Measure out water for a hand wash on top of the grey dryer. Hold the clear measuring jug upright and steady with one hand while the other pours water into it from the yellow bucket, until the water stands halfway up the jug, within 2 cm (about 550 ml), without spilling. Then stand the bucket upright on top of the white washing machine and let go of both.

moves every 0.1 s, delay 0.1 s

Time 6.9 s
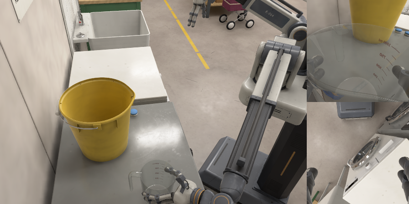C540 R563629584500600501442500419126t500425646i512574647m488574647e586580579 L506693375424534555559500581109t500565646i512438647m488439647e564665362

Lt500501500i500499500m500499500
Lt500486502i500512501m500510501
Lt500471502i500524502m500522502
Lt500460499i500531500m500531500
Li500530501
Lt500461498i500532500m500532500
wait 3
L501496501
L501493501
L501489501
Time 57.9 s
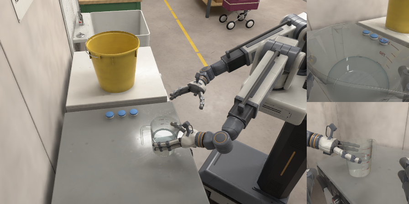C540 R542683474448505415415500552126t500425645i512574646m488574647e596669532 L514694432419535547550500586126t500575646i512426646m488426646e579662420

L498499502
hold
Lt500500499
hold
hold
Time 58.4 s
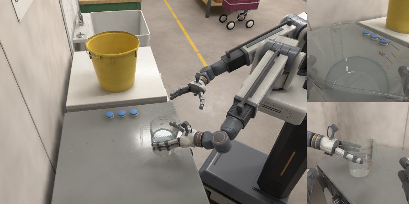C540 R541683474448506415415500552126t500425645i512574646m488574647e596669532 L514694432419535547550500586126t500575645i512426646m488426646e579662421

Li500505500m500505500
hold
Lt500500501i500505500m500505500
Li500505500m500505500
Li500505500m500505500
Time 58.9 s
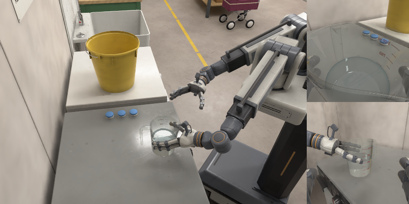C540 R541683474448505415415500552126t500425645i512574646m488574647e596669532 L514693432419535547550500586126t500576645i512433647m488432647e579662421

Li500505500m500505500
Li500504500m500504500
Li500504500m500504500
Li500499500m500504500
Li500499500m500504500
